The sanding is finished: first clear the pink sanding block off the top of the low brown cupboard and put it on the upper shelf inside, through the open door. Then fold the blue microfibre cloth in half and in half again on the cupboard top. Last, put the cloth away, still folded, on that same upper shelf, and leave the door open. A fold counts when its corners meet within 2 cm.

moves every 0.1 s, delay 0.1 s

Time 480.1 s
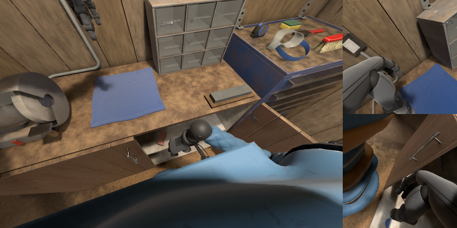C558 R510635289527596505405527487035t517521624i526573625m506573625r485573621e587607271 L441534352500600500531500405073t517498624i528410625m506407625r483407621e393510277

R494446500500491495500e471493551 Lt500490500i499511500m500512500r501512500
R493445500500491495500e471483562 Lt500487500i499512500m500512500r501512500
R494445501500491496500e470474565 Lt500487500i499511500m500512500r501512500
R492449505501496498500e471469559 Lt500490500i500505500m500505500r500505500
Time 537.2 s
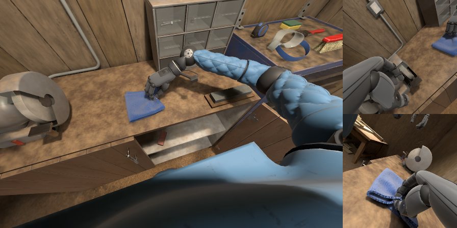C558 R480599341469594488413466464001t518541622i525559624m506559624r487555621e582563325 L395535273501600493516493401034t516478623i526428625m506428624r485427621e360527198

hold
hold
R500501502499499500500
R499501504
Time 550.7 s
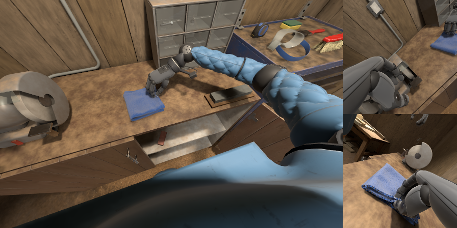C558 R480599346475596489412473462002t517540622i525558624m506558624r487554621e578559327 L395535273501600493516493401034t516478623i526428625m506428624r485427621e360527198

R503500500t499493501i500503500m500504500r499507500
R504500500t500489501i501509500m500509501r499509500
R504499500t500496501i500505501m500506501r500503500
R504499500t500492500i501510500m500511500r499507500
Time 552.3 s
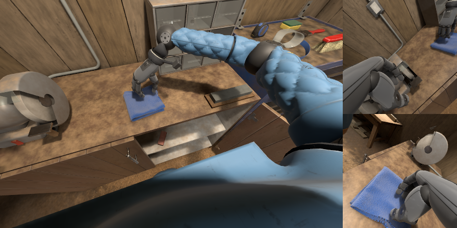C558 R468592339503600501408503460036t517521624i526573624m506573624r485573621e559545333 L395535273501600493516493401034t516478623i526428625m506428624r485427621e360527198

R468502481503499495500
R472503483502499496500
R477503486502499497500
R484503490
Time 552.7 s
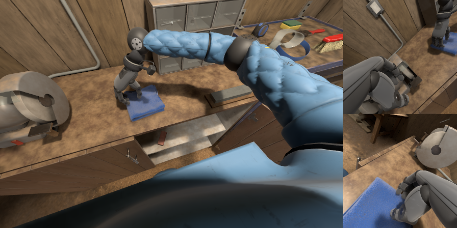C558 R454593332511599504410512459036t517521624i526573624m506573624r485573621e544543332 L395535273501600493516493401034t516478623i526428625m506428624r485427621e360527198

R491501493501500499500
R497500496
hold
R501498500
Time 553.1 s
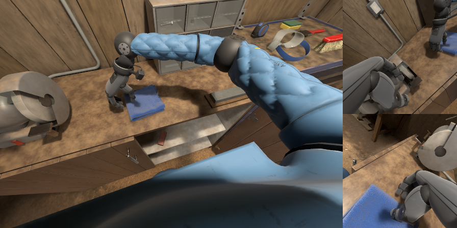C558 R450594329513599506410514459036t517521624i526573624m506573624r485573621e540543331 L395535273501600493516493401034t516478623i526428625m506428624r485427621e360527198

hold
R501500499
R502510499
R502519499
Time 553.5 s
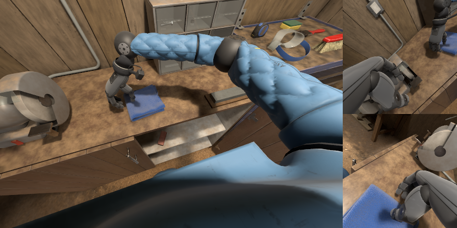C558 R450595329513599506410514459036t517521624i526573624m506573624r485573621e540544331 L395535273501600493516493401034t516478623i526428625m506428624r485427621e360527198

R502517500e500507499
R502509500500500501500
R502503500
Rt500499500
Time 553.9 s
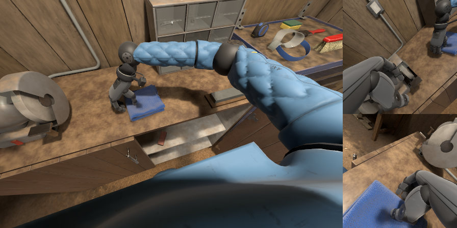C558 R450601329512599506410514459036t517521624i526573624m506573624r485573621e541546331 L395535273501600493516493401034t516478623i526428625m506428624r485427621e360527198

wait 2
R502501499
R502502499t500502500i500498500m500498500r500497500
Ri500499500m500499500r500495500
Rt500506499i500497500m500499500
Rt500499500i500501500r500499500
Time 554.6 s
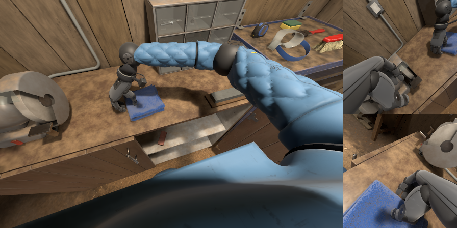C558 R450601329512599506410514459034t517522623i526572624m506572624r485570621e541546331 L395535273501600493516493401034t516478623i526428625m506428624r485427621e360527198

Rt500504500i500498500m500499500r500498500
Rt501508499i500496500m500498500
Rt501512498i500494499m500497499
Rt501512498i500494499m500496500r500498500
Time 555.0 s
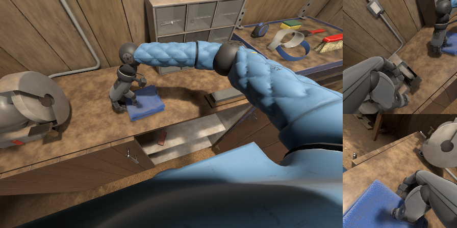C558 R450601330513599506410514459028t517525623i525568624m506570624r486567621e541546331 L395535273501600493516493401034t516478623i526428625m506428624r485427621e360527198

Rt501511498m500496499r500498500
Ri500497500m500497500r500497500
Rt501508499i500497500m500497500r500497500
hold
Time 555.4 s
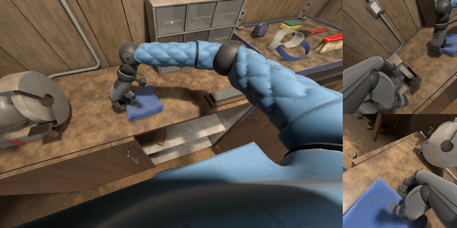C558 R450601330512599506410514459018t517531622i525564624m506567624r486564621e541546331 L395535273501600493516493401034t516478623i526428625m506428624r485427621e360527198

Rt501508498i500496499m500497499r500497500
Rt501508498i500496499m500497499r500497500
Rt501509498m500497499
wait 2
Ri500497500m500498500r500499500
hold
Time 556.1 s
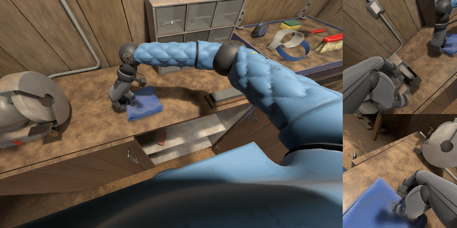C558 R450601330512599506410514459014t517532623i525562624m506564624r486560621e541546331 L395535273501600493516493401034t516478623i526428625m506428624r485427621e360527198

Rm500497500
Rt501509498i500496499r500499500
Rr500498500
R502501499m500497499
R503497499t501510497i500496499
R505491499m500497499
R510479500
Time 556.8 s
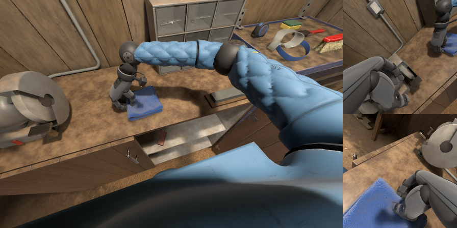C558 R451599330512599506410514459011t517534622i525561624m506563624r486559621e542546331 L395535273501600493516493401034t516478623i526428625m506428624r485427621e360527198

R514467501t501508498
R519460501
R522457500499500501500e520479504
R527460498498500502500i500495499r500499500
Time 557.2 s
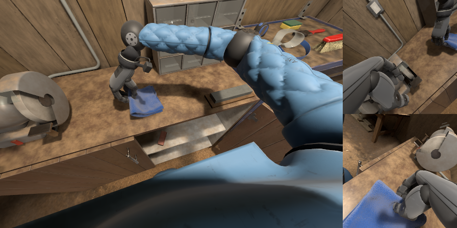C558 R459583330511599506410513459011t517535622i525561624m506563624r486559621e550538333 L395535273501600493516493401034t516478623i526428625m506428624r485427621e360527198

R532464496498500503500t501508498
R535470494498499504500
R536473493498499505500m500497500
R534477492497500505500m500496499r500499499
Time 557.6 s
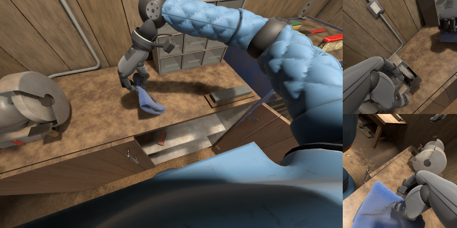C558 R473570328505600503410506458010t517535623i525561624m506563624r486558621e566534333 L395535273501600493516493401034t516478623i526428625m506428624r485427621e360527198

R531481493497500504500t501509497
R522487495498499503500i500494499r500499500e522497496
R513491497
R506495498r500499500
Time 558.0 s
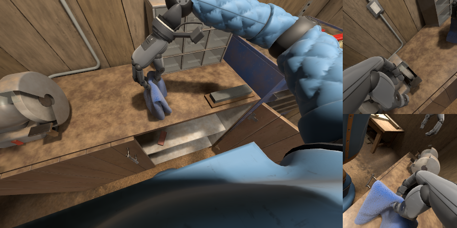C558 R482564326500600500410500457010t517535623i525561625m506562624r487557621e577533331 L395535273501600493516493401034t516478623i526428625m506428624r485427621e360527198

Rm500496499
hold
hold
hold
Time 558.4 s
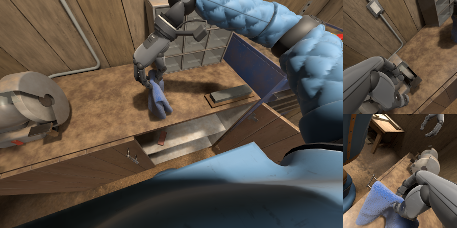C558 R483564326500600500410500457010t517535623i525561625m506562625r487556621e577533331 L395535273501600493516493401034t516478623i526428625m506428624r485427621e360527198

hold
Rr500499500
hold
hold
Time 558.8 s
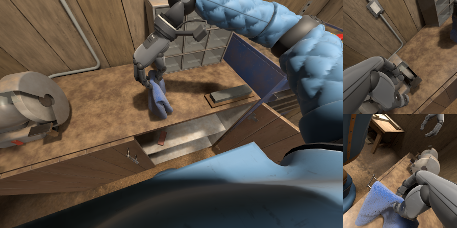C558 R483564326500600500410500457010t517535623i525561625m506562625r487556621e577533331 L395535273501600493516493401034t516478623i526428625m506428624r485427621e360527198

hold
hold
hold
hold
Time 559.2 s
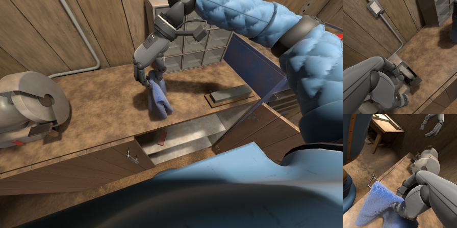C558 R483564326500600500410500457010t517535623i525561625m506562625r487556621e577533331 L395535273501600493516493401034t516478623i526428625m506428624r485427621e360527198

hold
hold
hold
hold
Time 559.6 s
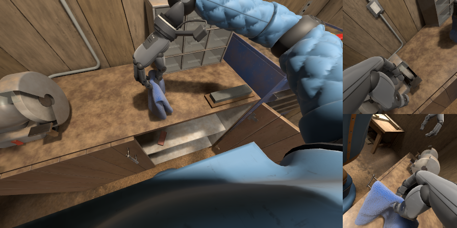C558 R483564326500600500410500457010t517535623i525561625m506562625r487556621e577533331 L395535273501600493516493401034t516478623i526428625m506428624r485427621e360527198

hold
hold
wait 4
R507498497
R515496494
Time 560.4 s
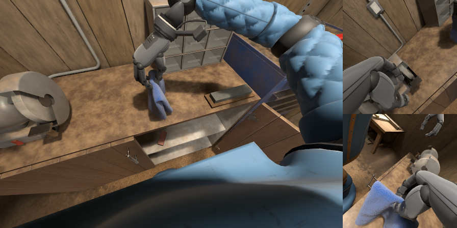C558 R484564325500600500410500457010t517535623i525561625m506562625r487556621e578533331 L395535273501600493516493401034t516478623i526428625m506428624r485427621e360527198

R528494489500499501500
R538493485500498500500
R545493482500497500500
R549492481499497500500
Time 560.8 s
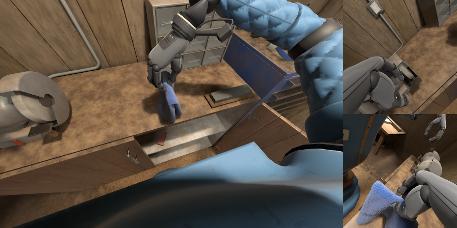C558 R499561319499600501411500455010t517535623i525561625m506562625r487556621e592534326 L395535273501600493516493401034t516478623i526428625m506428624r485427621e360527198

R550491481499497500500
R550492481499497499500e541496473
R550493482500497499500
R551494484500497499500
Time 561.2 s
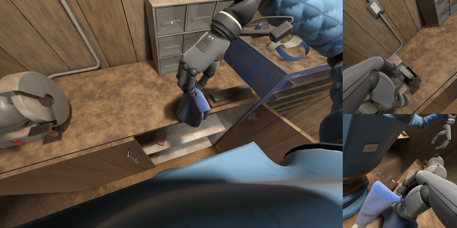C558 R521558311499600500413500451010t517535623i525561625m506561625r487556621e612533313 L395535273501600493516493401034t516478623i526428625m506428624r485427621e360527198

R552496487499497499500
R553498490499497500500
R553500491499497500500
R553500492500497499500
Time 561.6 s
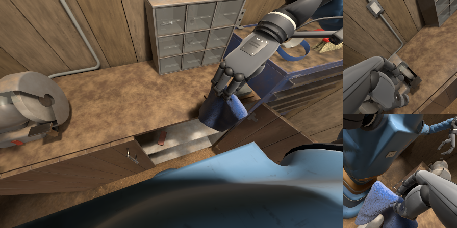C558 R544557307499600500415499448010t517535623i525561625m506561625r487556621e629532293 L395535273501600493516493401034t516478623i526428625m506428624r485427621e360527198

R553500493500497499500
R552503493
R546514491499498499500
R535526489499499499500e509499460
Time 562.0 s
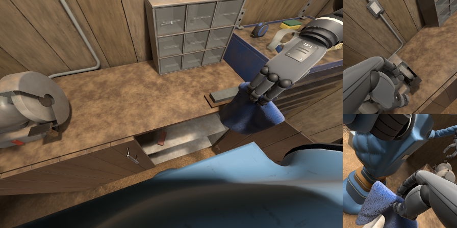C558 R566561303499600500417499445010t517535623i525561625m506561625r487556621e637529269 L395535273501600493516493401034t516478623i526428625m506428624r485427621e360527199

R513537490500502499500
R492544491500503500500
R480546491500504500500
R476544491500504500500
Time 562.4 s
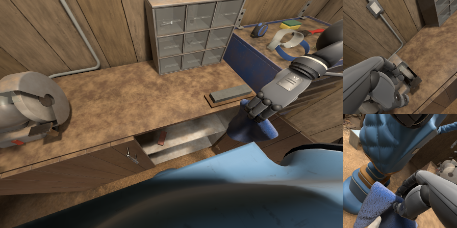C558 R565580299499600499414499448010t517535623i525561625m506561625r487556621e638529263 L395535273501600493516493401034t516478623i526428625m506428624r485427621e360527199

R476544491500504500500
R476544491501505500500
R476544491501505501500t501510498
R475544492501504501500
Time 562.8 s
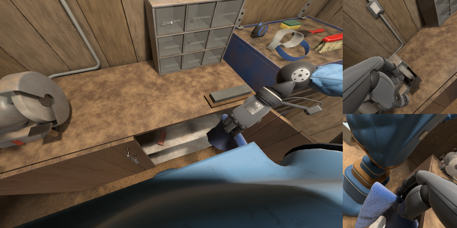C558 R554600296499600499411499454009t517535623i525560625m506561625r487556621e637532273 L395535273501600493516493401034t516478623i526428625m506428624r485427621e360527199

R475544492500504501500t501510497i500494498m500496499
R475544492500505501500t501511497i499493498m500495499r500499500
R476545492501505500500
R476545493501505500500
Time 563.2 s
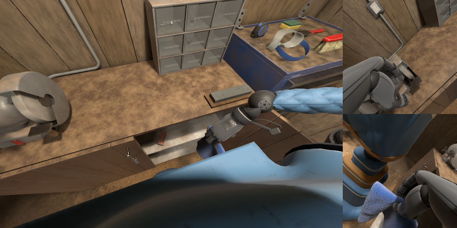C558 R543621292499600499408499460009t516535623i525560625m506561625r487555621e631542287 L395535273501600493516493401034t516478623i526428625m506428624r485427621e360527199

R477544495501508501500m500495498r500499500
R480541499501512502500t502512496e483526519
R486533504501515503500r500499500
R492524508501517503500
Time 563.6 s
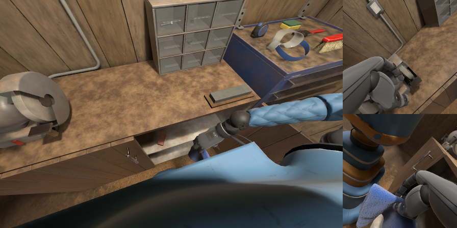C558 R534640292497600500403497476008t516535623i525559624m506560625r487554621e624553295 L395535273501600493516493401034t516478623i526428625m506428624r485427621e360527198

R497517510501518503500
R500512512501519503500
R502509513501519502500
R503506513502518502500
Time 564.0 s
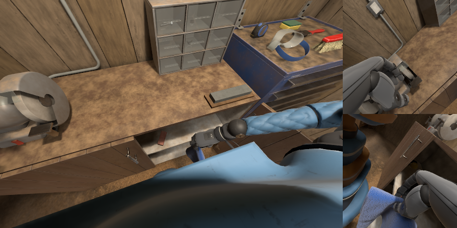C558 R533646297493600502400493504007t516536623i525559624m506560625r487554621e625558291 L395535273501600493516493401034t516478623i526428625m506428624r485427621e360527198

R504504514502518502500
R505504514501519503500
R505503514501519503500
R505502514501518502500
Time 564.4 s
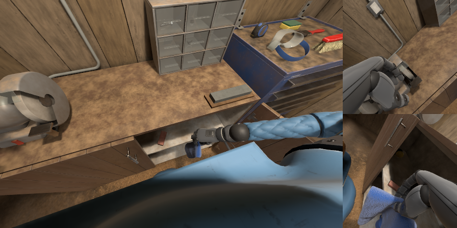C558 R535648304490599506406489532007t515536623i525558624m506560625r487554621e627562284 L395535273501600493516493401034t516478623i526428625m506428624r485427621e360527198

R505501515502518502500i500494498
R505501514502518503500
R506501514501518503500t503511497
R505501514501519502500
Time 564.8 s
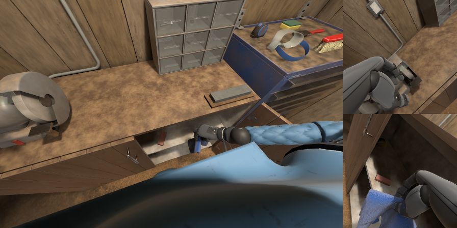C558 R538649311489599510418485556007t515536623i524558624m506560625r487554621e628566278 L395535273501600493516493401034t516478623i526428625m506428624r485427621e360527199

R504502514501519502500
R504502515502518502500e497513492
R504503517502518502500
R501504519501518503500r500499500
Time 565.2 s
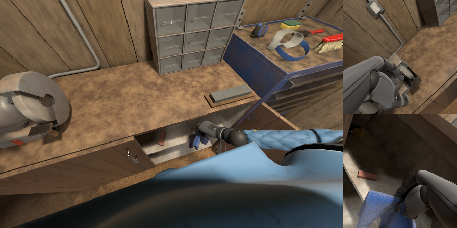C558 R539651318489598515438481576006t514536623i524558624m506560625r487554621e627572274 L395535273501600493516493401034t516478623i526428625m506428624r485427621e360527199

R497505522502515502500
R494506523502512502500
R492507522502509501500
R491506519502506501500
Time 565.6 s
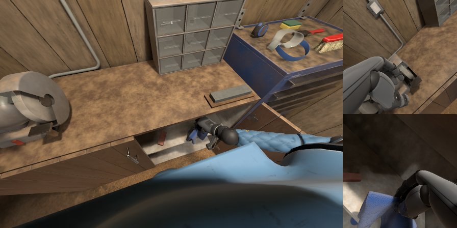C558 R537654328489598519455478586006t514536623i524558624m506560625r487553621e621582272 L395535273501600493516493401034t516478623i526428625m506428624r485427621e360527199

R493504513502504501500
R497502508m500495498
R499500503500501500500
hold
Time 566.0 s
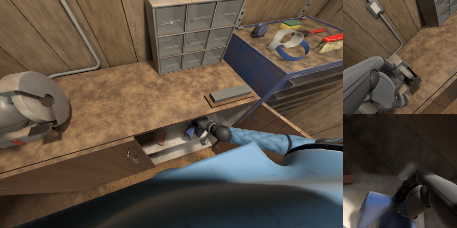C558 R535656333489597521458477588006t514536623i524558624m506560625r487553621e618585273 L395535273501600493516493401034t516478623i526428625m506428624r485427621e360527198

hold
hold
R500499500
hold
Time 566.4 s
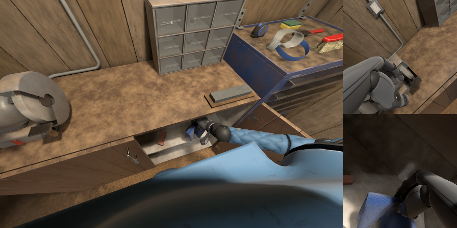C558 R535656333489597521458477588006t514536623i524558624m506560625r487553621e617586273 L395535273501600493516493401034t516478623i526428625m506428624r485427621e360527199

hold
hold
hold
hold
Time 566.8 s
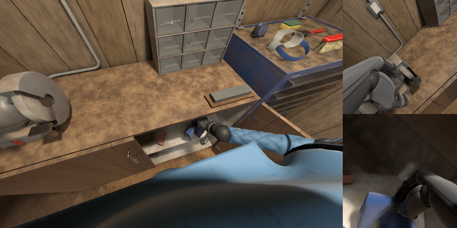C558 R535656333489597521458477588006t514536623i524558624m506560625r487553621e617586273 L395535273501600493516493401034t516478623i526428625m506428624r485427621e360527198

hold
hold
hold
hold
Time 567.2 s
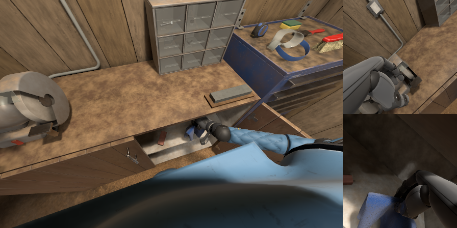C558 R535656333489597521458477588006t514536623i524558624m506560625r487553621e617586273 L395535273501600493516493401034t516478623i526428625m506428624r485427621e360527199

hold
hold
hold
hold
hold
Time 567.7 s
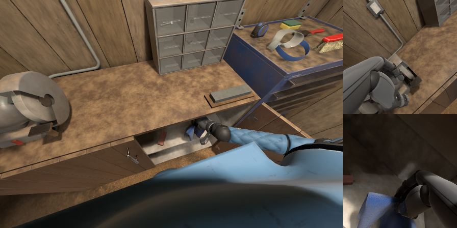C558 R535656333489597521458477588006t514536623i524558624m506560625r487553621e617586273 L395535273501600493516493401034t516478623i526428625m506428624r485427621e360527199

hold
hold
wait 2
R500500501
R499502502
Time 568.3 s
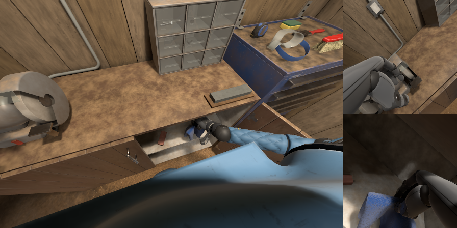C558 R535656333489597521458477588006t514536623i524558624m506560625r487553621e617586273 L395535273501600493516493401034t516478623i526428625m506428624r485427621e360527199

R498505505
R497508508
R496511510
R495512511
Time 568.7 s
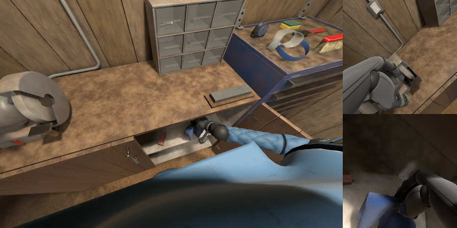C558 R533659336489597521458477588006t514536623i524558624m506560625r487553621e614589274 L395535273501600493516493401034t516478623i526428625m506428624r485427621e360527199

R495512512
R494513513
R494514513e486509509
R493514514
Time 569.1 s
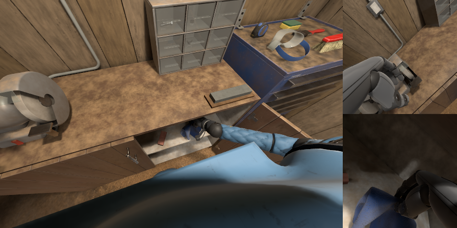C558 R531666342489597521458477588006t514536623i524558624m506560625r487553621e608593277 L395535273501600493516493401034t516478623i526428625m506428624r485427621e360527198

R493515516
R492516516500500499500
R492516517
R492516518
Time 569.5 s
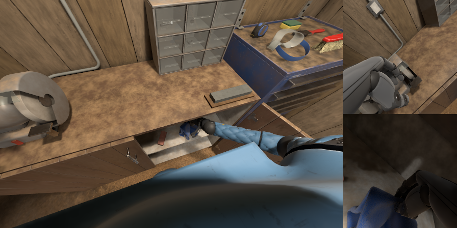C558 R527673349490597521458477588006t514536623i524558624m506560625r487553621e600598281 L395535273501600493516493401034t516478623i526428625m506428624r485427621e360527198

R492516517499500500500
R491515517
R491515518499501499500
R492515518
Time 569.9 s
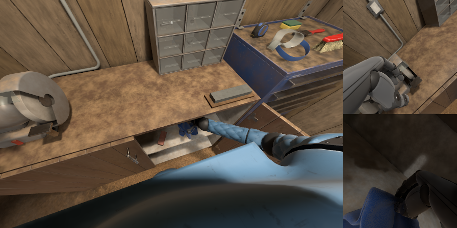C558 R523681357491598519458479588006t514536623i524558624m506560625r487553621e590601286 L395535273501600493516493401034t516478623i526428625m506428624r485427621e360527198

R492515518
R492515518499500500500
R492514517
R494512514
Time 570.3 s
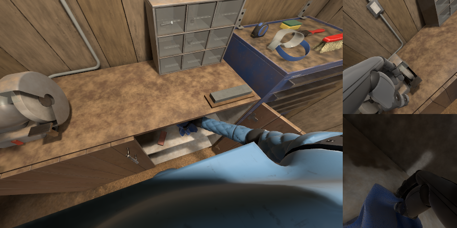C558 R520689366492598518458480589006t514536623i524558624m506560625r487553621e578603291 L395535273501600493516493401034t516478623i526428625m506428624r485427621e360527198

R496508509
R498504505
R499500502
hold
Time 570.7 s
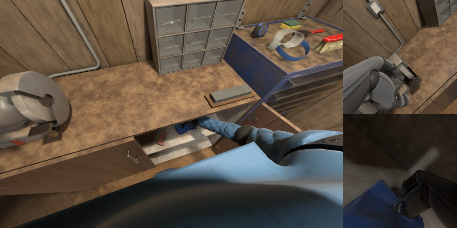C558 R518692370491598518458480589006t514536623i524558624m506560625r487553621e572603293 L395535273501600493516493401034t516478623i526428625m506428624r485427621e360527198

R501499500
hold
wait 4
R501500500
hold
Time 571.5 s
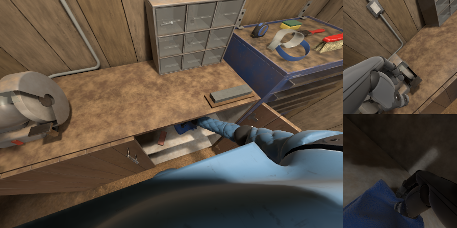C558 R518692370492598518458480589006t514536623i524558624m506560625r487553621e572603293 L395535273501600493516493401034t516478623i526428625m506428624r485427621e360527198

hold
hold
R500498502501500500500
R499498504502500501500
R496499508504500502500
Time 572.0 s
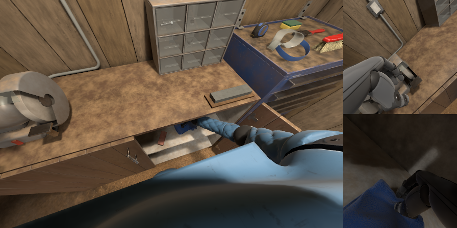C558 R518692371491598519458479588006t514536623i524558624m506560625r487553621e571603293 L395535273501600493516493401034t516478623i526428625m506428624r485427621e360527198

R495499511506500503500
R494499512506500502500
R495500511504500501500
R496499508502500501500
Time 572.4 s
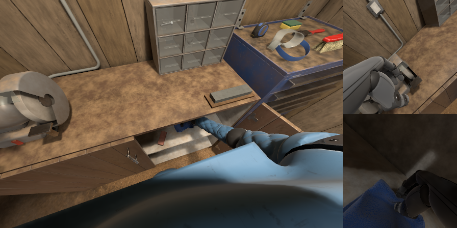C558 R515693376488596526458472586006t514536623i524558624m506560625r487553621e560605291 L395535273501600493516493401034t516478623i526428625m506428624r485427621e360527198

R498498504502500501500
hold
R500499499
hold
